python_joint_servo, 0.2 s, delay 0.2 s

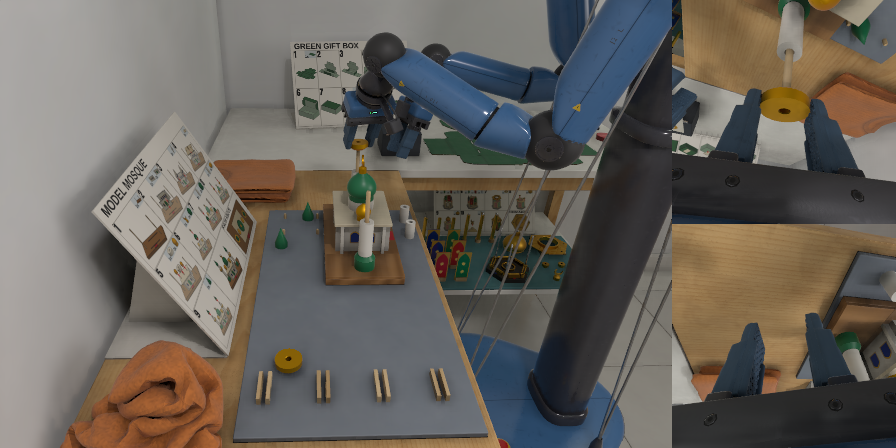R joints 9 -25 127 10 -85 -29, 348 -222 127, 32 12 -94, -34 94 0, 38. L joints -29 10 105 20 -94 -40, 460 -85 203, 13 -46 -88, 96 26 0, 40. Torso joints 785. Base. Camera 556 904 574, -4 -86 -51, -100 4 2
right.servo_j([0.163, -0.436, 2.223, 0.170, -1.480, -0.504])
right.gripper.move(0.038)
left.servo_j([-0.514, 0.176, 1.831, 0.344, -1.638, -0.704])
left.gripper.move(0.040)
torso.move(0.785)
base.move(0.000, 0.000, 0.000)

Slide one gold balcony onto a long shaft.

right.servo_j([0.164, -0.435, 2.222, 0.170, -1.480, -0.504])
left.servo_j([-0.514, 0.154, 1.756, 0.343, -1.545, -0.737])
left.gripper.move(0.030)
